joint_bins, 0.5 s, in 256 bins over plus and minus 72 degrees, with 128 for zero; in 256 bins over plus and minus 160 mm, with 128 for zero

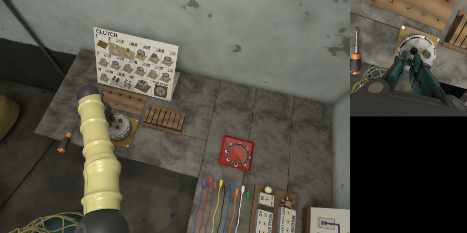R joints 131 29 46 96 -55 -69 -143, 776 -136 133, 1 0 -100, 17 -99 0, 15. Torso joints 481. Base. Camera 542 -581 1071, 37 17 -91, 41 -91 0

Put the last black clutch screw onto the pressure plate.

128 129 127 130 127 130 129 0 128 128 128 128
